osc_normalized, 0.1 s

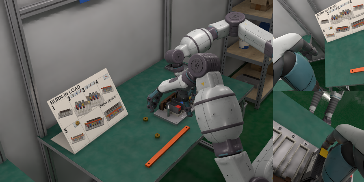R 654 -167 83, 21 -6 -98, -92 33 -22, 59, tips 22 4 153, 22 111 155, 9 56 79. L 566 438 418, 0 0 -100, -100 0 0, 119, tips 21 14 152, 30 -130 154, 6 -130 154. Base. Camera 289 1453 1176, 32 -78 -54, -93 -36 -3

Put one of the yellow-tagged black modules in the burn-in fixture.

[0.001, 0.000, -0.017, 0.000, 0.000, 0.000, 0.26, -0.004, -0.027, 0.000, -0.004, 0.030, -0.001, 0.000, 0.000, 0.000, 0.000, 0.000, 0.000, 0.000, 0.000, 0.000, -1.00, 0.000, 0.000, 0.000, 0.000, 0.000, 0.000, 0.000, 0.000, 0.000, 0.000, 0.000, 0.000]
